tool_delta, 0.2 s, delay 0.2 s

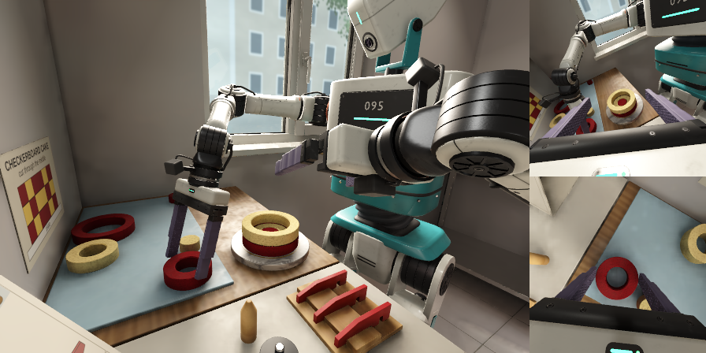R -160 314 452, -20 95 -24, -77 0 64, 99. L 95 107 413, -27 38 88, 96 19 21, 128. Base. Camera 1209, 1 26 96, 100 -2 0

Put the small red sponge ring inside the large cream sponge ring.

R504500488500500500495 L500500500 B500500500
